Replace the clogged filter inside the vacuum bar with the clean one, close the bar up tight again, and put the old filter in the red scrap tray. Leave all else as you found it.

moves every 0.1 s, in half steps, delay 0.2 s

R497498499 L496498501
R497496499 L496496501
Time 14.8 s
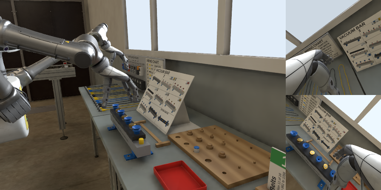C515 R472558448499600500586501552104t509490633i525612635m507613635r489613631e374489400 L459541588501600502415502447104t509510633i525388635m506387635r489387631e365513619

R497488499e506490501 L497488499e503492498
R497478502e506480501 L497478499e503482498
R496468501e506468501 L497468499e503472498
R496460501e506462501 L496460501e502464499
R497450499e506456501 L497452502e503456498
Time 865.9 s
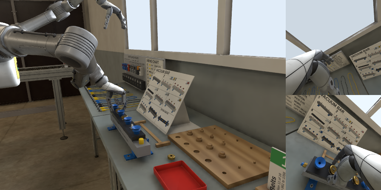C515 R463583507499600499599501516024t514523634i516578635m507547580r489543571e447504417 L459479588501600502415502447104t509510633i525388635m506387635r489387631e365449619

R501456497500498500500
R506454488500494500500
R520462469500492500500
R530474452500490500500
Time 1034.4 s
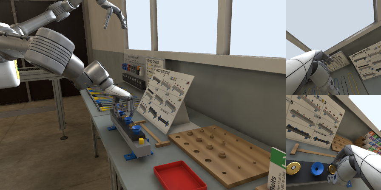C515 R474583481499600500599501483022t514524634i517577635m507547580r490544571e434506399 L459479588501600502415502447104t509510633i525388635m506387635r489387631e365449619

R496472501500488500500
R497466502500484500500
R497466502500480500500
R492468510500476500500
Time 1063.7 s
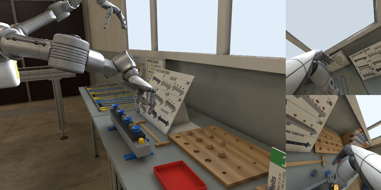C515 R497577471483595474589503454020t514525634i516576635m507547580r489544572e445513417 L459479588501600502415502447104t509510633i525388635m506387635r489387631e365449619

R499542503487514502500
R498540501489512502500
R497538499494508502500
R496534498497504499500
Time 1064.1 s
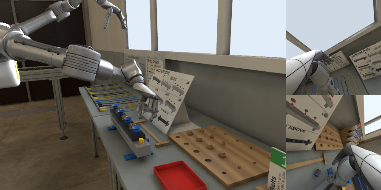C515 R497586472477592467582500443020t514525634i516576635m507547580r489544572e448519425 L459479588501600502415502447104t509510633i525388635m506387635r489387631e365449619

R494530495499502498500
R491528494
R492524496
R495522496
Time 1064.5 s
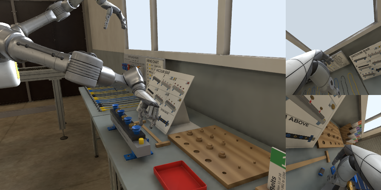C515 R497593471475591466580499440020t514525634i516576635m507547580r489544572e448523427 L459479588501600502415502447104t509510633i525388635m506387635r489387631e365449619

R496516498
R496512498
R496506498
R496504498
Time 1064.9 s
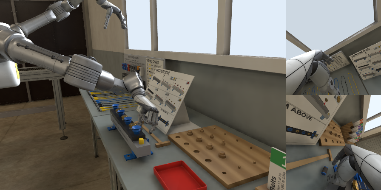C515 R496598470475591466580499440020t514525634i516576635m507547580r489544572e447525427 L459479588501600502415502447104t509510633i525388635m506387635r489387631e365449619

hold
hold
hold
hold
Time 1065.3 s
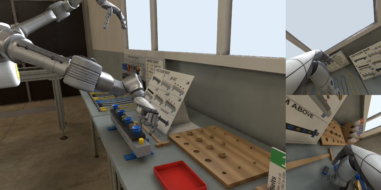C515 R496599470476591466580499440020t514525634i516576635m507547580r489544572e447526427 L459479588501600502415502447104t509510633i525388635m506387635r489387631e365449619

hold
R496500501
R496504501
R496508501
R497510499
R496510498
R496508498
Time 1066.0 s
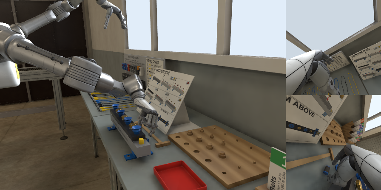C515 R496601470476591466580499440020t514525634i516576635m507547580r489544572e446527427 L459479588501600502415502447104t509510633i525388635m506387635r489387631e365449619

R496508498
R497508499
R497510499e504502509
R497510499
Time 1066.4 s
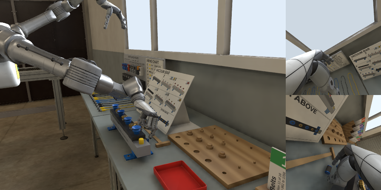C515 R496603470476591466580499440020t514525634i516576635m507547580r489544572e446528427 L459479588501600502415502447104t509510633i525388635m506387635r489387631e365449619

R496508498
R496508498
R496508498
R496506498
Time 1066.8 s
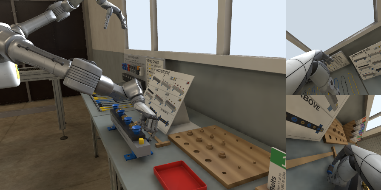C515 R496606469476591466580499440020t514525634i516576635m507547580r489544572e446528427 L459479588501600502415502447104t509510633i525388635m506387635r489387631e365449619

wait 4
Rt501503500i500498500
Rt501505500i500495500
R498500501
Rt501504500i500495500
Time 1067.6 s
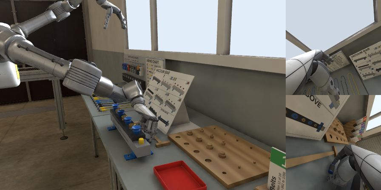C515 R495607469476591466580499440018t515527634i516576635m507547580r489544572e446529427 L459479588501600502415502447104t509510633i525388635m506387635r489387631e365449619

Rt501503500i500495500
Rt500503500i500495500
Rt500502499i500496499r500500499
Rt500508498i501491497m500500497r500500497
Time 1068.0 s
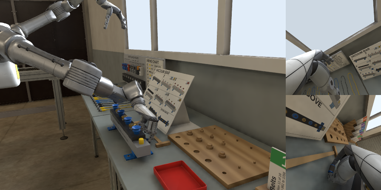C515 R496607469476591466580499440012t515531634i516571636m507547580r489544572e446529427 L459479588501600502415502447104t509510633i525388635m506387635r489387631e365449619

Rt501514496i502487495
Rt501514496i502488496m500500496r500500497
Rt501515496i502488497m500500497r500500497
Rt501514496m500500497r500500497
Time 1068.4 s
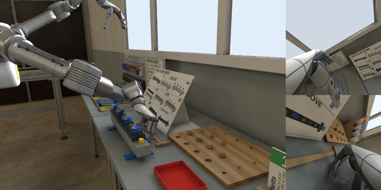C515 R496607469476591466580499440011t515531634i517569635m507547578r489544569e446529427 L459479588501600502415502447104t509510633i525388635m506387635r489387631e365449619

Rt501514497m500500497r500500497
Rt501513497m500500497r500501497
Rt501513497i502487496m500500497r500501497
Rt501513496m500500497r500501497
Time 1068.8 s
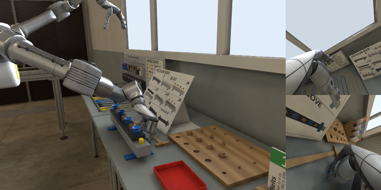C515 R496607469476591466580499440010t516532634i517570635m507547574r489544565e446529427 L459479588501600502415502447104t509510633i525388635m506387635r489387631e365449619

Rt501513496m500500497r500501497
Rt501513496m500500497
Rt501513496m500501498r500501498
Rt501513496m500501498r500501499
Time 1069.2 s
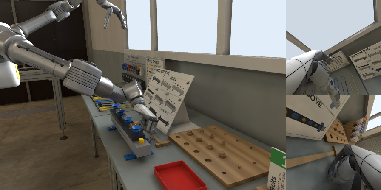C515 R496607469476591466580499440010t516532634i517569635m507547569r489545561e446529427 L459479588501600502415502447104t509510633i525388635m506387635r489387631e365449619

Rt501513496i501487496
Rt501513497
Rt501513497
R497496499t501513496
R496492501t501514496
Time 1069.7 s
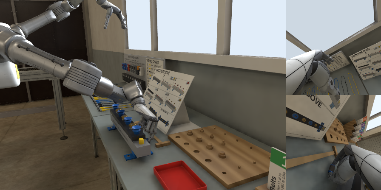C515 R496607469476591466580499440011t515532634i516569635m507548567r489546560e446529427 L459479588501600502415502447104t509510633i525388635m506387635r489387631e365449619

R497488502t501514496
R499482503t501513496
R501474504t501513496
R502466506t501513496
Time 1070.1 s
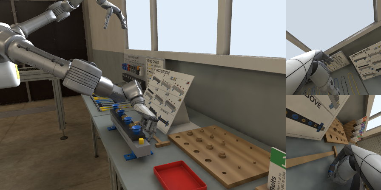C515 R495606469476591466580499440011t516532634i516569635m507548567r489546560e446528427 L459479588501600502415502447104t509510633i525388635m506387635r489387631e365449619

R503462508t501513496
R501456509t501513496
R501452509t501513497
R505446507t501513497
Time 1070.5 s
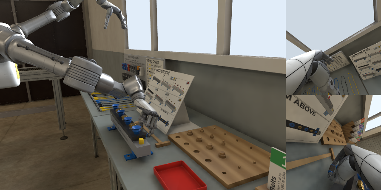C515 R496599470476591466580499440011t516532633i516569635m507548567r489546560e447525427 L459479588501600502415502447104t509510633i525388635m506387635r489387631e365449619

R510444500t501513497
R514444488t501514496e508466497
R521448474t501514496
R525456459t501514496
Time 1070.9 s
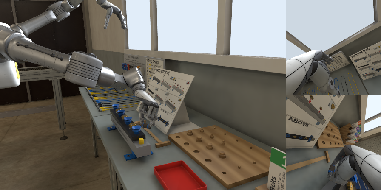C515 R498589471476591466580499440011t515532634i516569635m507548567r489546560e448520426 L459479588501600502415502447104t509510633i525388635m506387635r489387631e365449619

R526466446502498499500t500513496
R526472436506494498500t500513496
R526478429508492497500t500513496
R521488425508492494500t500513496
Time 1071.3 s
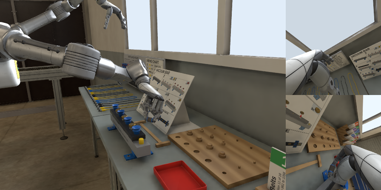C515 R504581462476591467581500441011t516532634i516569635m507548567r489546560e446513418 L459479588501600502415502447104t509510633i525388635m506387635r489387631e365449619

R517494423510492493500t500513496
R513498420513490494500t500513496
R513498420514488493500t500513497e463458443
R513500420514488493500t500513497
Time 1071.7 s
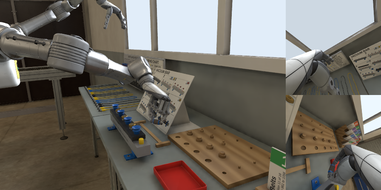C515 R509579447481594472584501446011t516532633i516569635m507548567r489546560e439506406 L459479588501600502415502447104t509510633i525388635m506387635r489387631e365449619

R513500420514486493500t500513497
R513500420516486491500t500514496
R513502420516486491500t500514496
R514502422516486491500t500514496
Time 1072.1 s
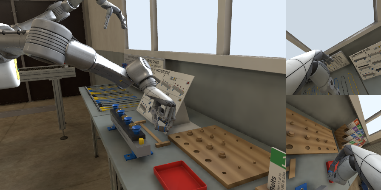C515 R513580431487597479589502454011t515532634i516569635m507548567r489546560e431497395 L459479588501600502415502447104t509510633i525388635m506387635r489387631e365450619

R515504427516488491500t500513496
R513510428514488493500t500513496
R509520433514488493500t500513496
R506528438513490494500t500513496
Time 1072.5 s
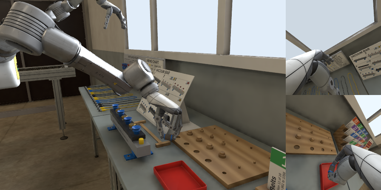C515 R517582416494599489593502463011t516532634i516569635m507548567r489546560e424490389 L459479588501600502415502447104t509510633i525388635m506387635r489387631e365450619

R503536444511492495500t500513496
R501542453509492496500t500513496
R500544461508494494500t500513497
R499542474505496497500t500513497
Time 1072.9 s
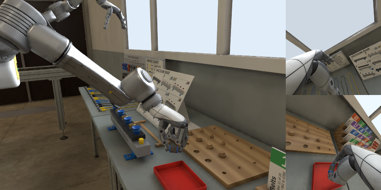C515 R519588404497600497595502470011t516532633i516569635m507548567r489546560e421491387 L459479588501600502415502447104t509510633i525388635m506387635r489387631e365450619

R499540484503498498500t500513497
R497536492t500514496
R496532498t500514496
R497524499t500513496
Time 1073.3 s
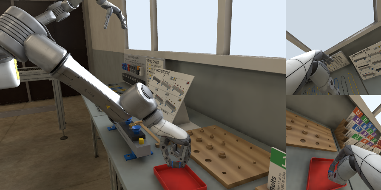C515 R519597399499600501596501473011t515532634i516569635m507548567r489546560e422497387 L459479588501600502415502447104t509510633i525388635m506387635r489387631e365450619

R497518502t500513496
R497510499t500513496
R497506499t499513496
Rt499513496
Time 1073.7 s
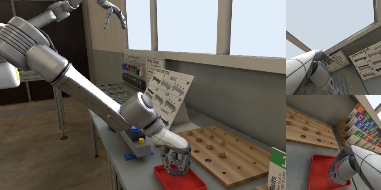C515 R519602399499600501596501473011t516532634i516569635m507548567r489546560e422501387 L459479588501600502415502447104t509510633i525388635m506387635r489387631e365450619

Rt499513496
Rt499513496
Rt499513496
Rt499513497
Rt499513497
R496498501t499513497
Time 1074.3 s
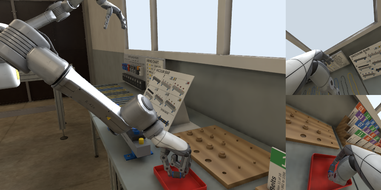C515 R519603399499600500596501473011t516532633i516569635m507548567r489546560e422502387 L459479588501600502415502447104t509510633i525388635m506387635r489387631e365450619

Rt499514496
R496500501t499514496
R496502501t499514496
R497504499t499513496
